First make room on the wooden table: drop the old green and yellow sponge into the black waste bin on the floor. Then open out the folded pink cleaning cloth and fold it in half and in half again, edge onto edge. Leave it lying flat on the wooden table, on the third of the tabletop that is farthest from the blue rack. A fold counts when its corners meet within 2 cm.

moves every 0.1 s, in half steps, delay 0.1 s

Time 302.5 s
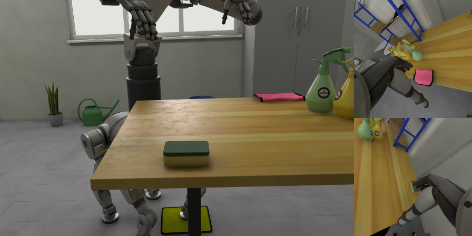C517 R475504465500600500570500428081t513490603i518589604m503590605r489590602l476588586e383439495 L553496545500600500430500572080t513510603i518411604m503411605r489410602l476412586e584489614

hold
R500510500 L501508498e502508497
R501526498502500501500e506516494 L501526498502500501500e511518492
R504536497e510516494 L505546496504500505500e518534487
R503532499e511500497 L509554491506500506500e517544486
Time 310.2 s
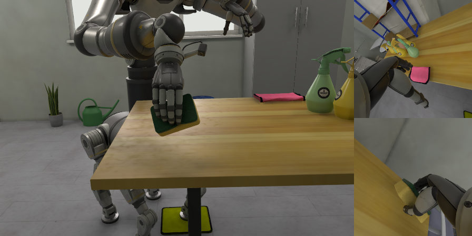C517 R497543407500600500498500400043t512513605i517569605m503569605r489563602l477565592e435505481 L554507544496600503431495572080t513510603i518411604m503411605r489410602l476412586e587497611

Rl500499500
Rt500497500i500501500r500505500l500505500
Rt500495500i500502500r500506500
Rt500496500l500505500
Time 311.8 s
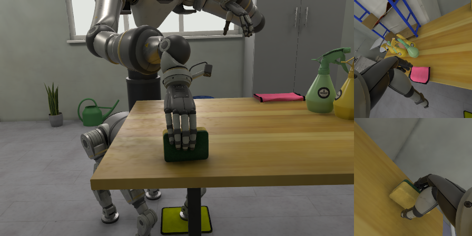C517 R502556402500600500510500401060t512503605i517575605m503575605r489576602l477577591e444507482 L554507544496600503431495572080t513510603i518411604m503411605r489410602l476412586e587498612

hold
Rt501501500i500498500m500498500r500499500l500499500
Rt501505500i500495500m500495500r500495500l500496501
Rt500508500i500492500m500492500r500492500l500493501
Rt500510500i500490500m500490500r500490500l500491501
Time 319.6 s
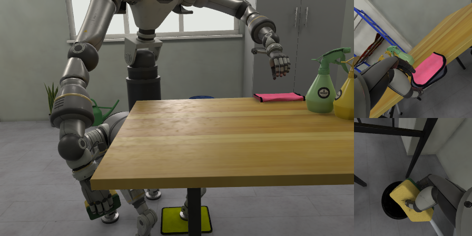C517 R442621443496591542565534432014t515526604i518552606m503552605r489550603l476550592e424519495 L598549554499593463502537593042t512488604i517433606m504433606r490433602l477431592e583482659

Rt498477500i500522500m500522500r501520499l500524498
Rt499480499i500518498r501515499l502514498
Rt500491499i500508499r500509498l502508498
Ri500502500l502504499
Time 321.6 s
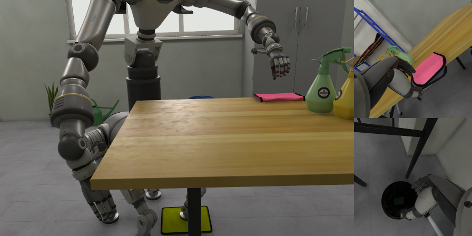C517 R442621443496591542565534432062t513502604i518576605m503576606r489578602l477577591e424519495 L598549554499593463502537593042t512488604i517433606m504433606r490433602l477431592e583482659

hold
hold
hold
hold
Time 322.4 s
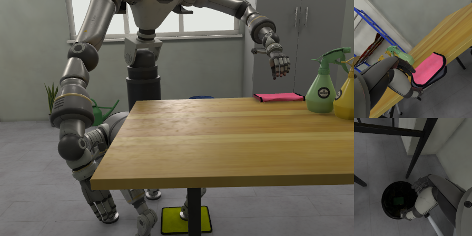C517 R442620443496591542565534432062t513502604i518576605m503576606r489578602l477577591e419518495 L598549553499592462502538592042t512488604i517433606m504433606r490433602l477431592e583484659

R469436503t500510500i500492500m500491500r500490501l500492500 L483512490479500500500
R468428508t500510500i500490500m500490500r500494500l500496500 L484514487474500502500
R464414507t500502500i500498500m500499500r500495500l499497500 L483518486470500501500
R466404508i500499500m500499500r500499500l499500500 L482518488468500500500
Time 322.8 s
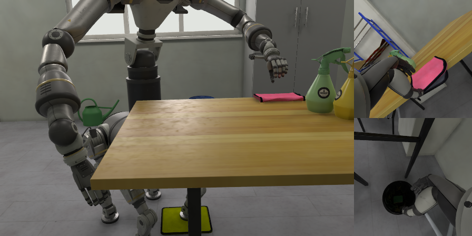C517 R436608444495591541565534432044t513511605i518568605m503568606r489569602l477569592e403507493 L595551550499586449502551586045t512489604i517431606m503431605r490431602l477429592e577495661

R473402508498500499500t500501500i500498500m500497500r500497500l500497500 L483518486466500499500
R483402509496498500500i500498500m500498500 L483520486466500499500e410604480
R491400509494498499500t500508499i500495500m500497499 L483520486466498499500e407600469
R497398510494498499500t500501500i500498500r500499500 L482520488468498500500e411588458
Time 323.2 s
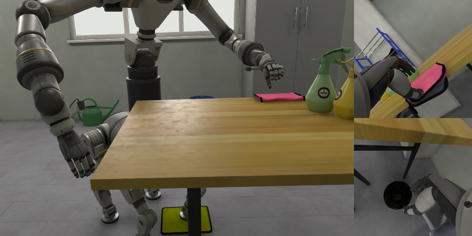C517 R430584446495592538565532431040t513513605i518566606m503565606r489565602l477567592e387478491 L590555547498568427502573568045t512489604i517431606m503431605r490431602l477429592e555522658

R500400512494498499500t500501500m500499500 L483522486470500501500e421574449
R501400510494500499500t500499500 L487522486475500500500e440552451
R501400510494500499500 L489524487484500500500e462534458
R511402517491498500500 L494526490e476524466
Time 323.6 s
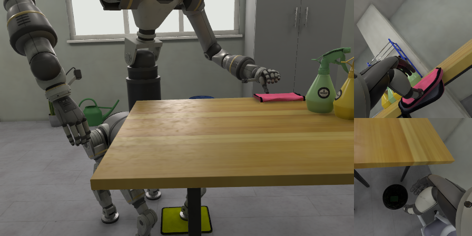C517 R430565448495594534566528430036t513515605i518564606m503564605r489565602l477567592e386459490 L587559544499553415501585553045t512489604i517431606m503431605r490431602l477429592e543533650

R523410524491498500500 L498528492
R533436527487498499500 L501520489
R539460529480498498500 L501510487500500500500
R546474532479498497500 L499506486
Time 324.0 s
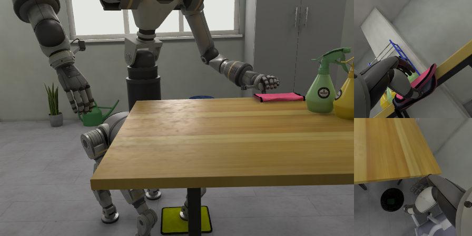C517 R434546452495597525567522429037t513515605i518564606m503564605r489565602l477567592e389437492 L587564542498550414501586550045t512489604i517431606m503431605r490431602l477429592e540537644

R559484538477496496500 L501504487
R568492542476496498500e638450453 L502504485
R555498537479496500500 L501502487
R524500518
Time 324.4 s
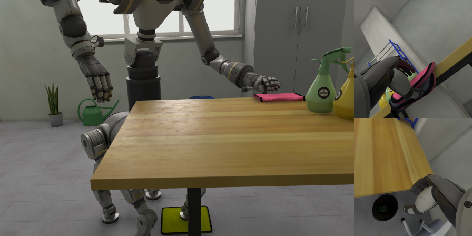C517 R446542460496600508569509428037t513515605i518564606m503564605r489565602l477566592e414422484 L587566538498550414501586550045t512489604i517431606m503431605r490431602l477429592e540537641

hold
hold
hold
hold
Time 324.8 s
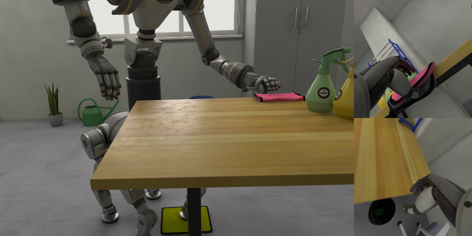C517 R449542462496600504570505428037t513515605i518564606m503564605r489565602l477566592e420421482 L587565538498550414501586550045t512489604i517431606m503431605r490431602l477429592e541538640

R500500500
hold
R500500500
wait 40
Lt500498500i500502500m500502500r500502500l500502500
L499498502t500496500i500501500m500501500r500504500l500504500
L499496502t501489499i500505499m500503499r500506500l500505500
Lt500498500i500502500m500503500r500502500l500503500
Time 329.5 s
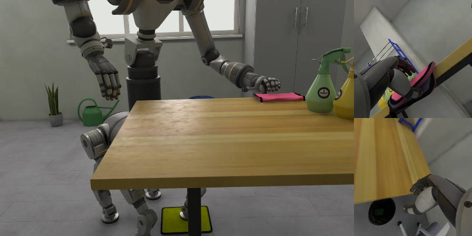C517 R449542462496600504570505428037t513515605i518564606m503564605r489565602l477566592e420421482 L586565538498550414501586550043t512488604i517432606m504432606r490433602l477431592e540538640

L502498501t500497500i500505500m500505500r500503500l500504500
L501498503t500498500i500505500m500505500r500504500l500504500
Lt500497500i500505500m500505500r500505500l500504500
L499498502t500497500i500505500m500505500r500505500l500505500
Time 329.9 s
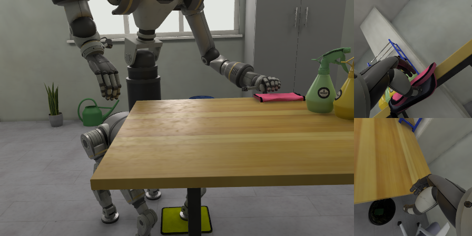C517 R449542462496600504570505428037t513515605i518564606m503564605r489565602l477566592e420421482 L587565538498550414501586550032t513483604i517438605m504437605r490438602l477437592e541537641

L500496500t500497500i500505500m500505500r500504500
Li500505500m500505500r500505500l500505500
L501498503t500497500i500505500m500505500r500504500
L501498503t500497500i500505500m500505500r500505500l500504500
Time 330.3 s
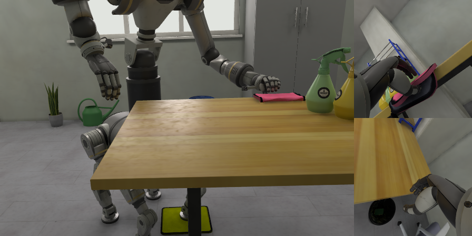C517 R449542462496600504570505428037t513515605i518564606m503564605r489565602l477566592e420421482 L586564538498550414501586550023t513479604i517444605m504444605r490443602l477442592e540537641

L499496502t500497500i500504500m500504500l500504500
Lt500496500i500504500m500504500r500504500l500505500
L500498500i500504500m500504500r500504500
L502496501t500496500i500504500m500505500r500505500l500504500
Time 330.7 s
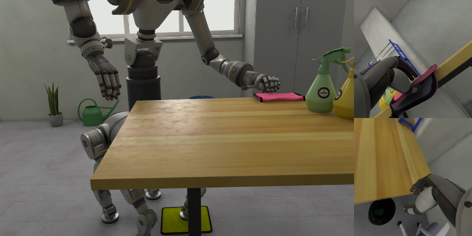C517 R449542462496600504570505428037t513515605i518564606m503564605r489565602l477566592e420421482 L586563539498550414501586550013t513475604i517450606m504450605r490449602l477448592e540537642

L502494501t499496500i500506500m500505500r500505500l500504500
L500494500t499496500i500506500m500505500r500505500l500504500
Lt500496500i500506499m500505500r500505500l500505500
L498496499503500499500t500496500i500507498m500505500r500505500l500505500
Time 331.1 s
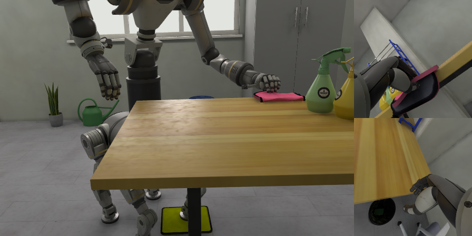C517 R449542462496600504570505428037t513515605i518564606m503564605r489565602l477566592e420421482 L587562539498550414501586550002t512471604i517456606m504456606r490455602l477453592e541537642

L497482489514500499500t500495500m500506499r500505500l500505500
L497466477528500499500t500494500r500504500l500505500
L497456473532500500500t500496499i500502499m500502499
L494456474532500500500t501487496i499507498m500505498
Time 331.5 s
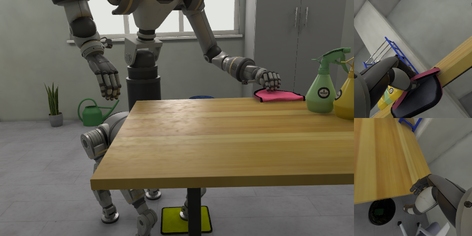C517 R449542462496600504570505428037t513515605i518564606m503564605r489565602l477566592e420421482 L586558536499562421501579562000t512470606i518458606m503459606r489461603l477459592e550530648

L493460476532500500500t502478491i498512495m501507496e615408520
L494464478530500500500t503474489i498514494m501508496e622390504
L500476488521500500500
L503490499
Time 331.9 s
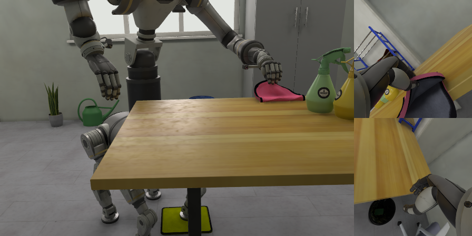C517 R449542462496600504570505428037t513515605i518564606m503564605r489565602l477566592e420421482 L585550531500578437502563578000t512469605i517459605m504460606r490462602l477460592e573510650

Li498513494m501508496
Li497514494m501508496
Lt502475489
hold
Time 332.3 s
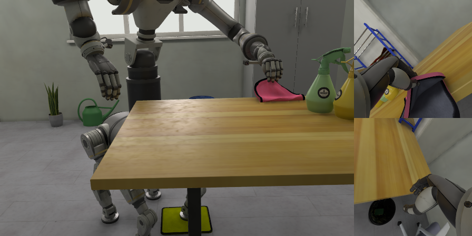C517 R449542462496600504570505428037t513515605i518564606m503564605r489565602l477566592e420421482 L585549531499579438502562579000t514469605i519459605m506460606r490462602l477460592e574509650

hold
hold
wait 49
L496494486506502501500
L491490475512506500500
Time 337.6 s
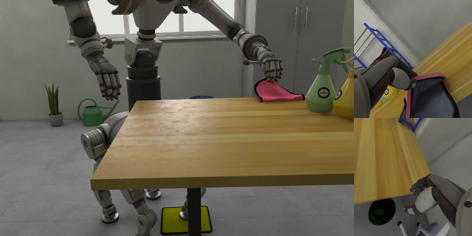C517 R449542462496600504570505428037t513515605i518564606m503564605r489565602l477566592e420421482 L584549530498580440502560580000t514468605i519459605m506460606r490462602l477460592e576507649

L497486473513508498500
L493488476513508498500
L495488476514506499500
L493490476514508499500
